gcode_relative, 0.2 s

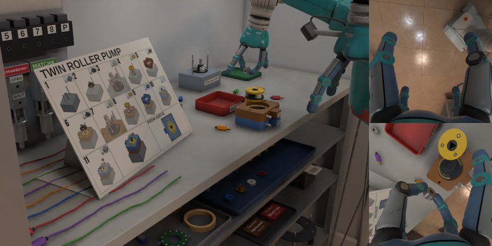R 394 -292 172, 13 -12 -98, -49 86 -17, 16, tips 0 -16 122, 83 0 118, 0 14 122, -83 0 118. L 418 280 265, 0 0 -100, 0 -100 0, 126, tips 0 73 123, 73 0 123, 0 -73 123, -73 0 123. Base. Camera 809 845 484, -18 -91 -37, -98 19 1

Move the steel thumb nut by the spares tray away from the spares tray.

T1 G91 G1 X12.8 Y33.0 Z-5.9 A-8.1 B-0.4 C19.8 S1.3
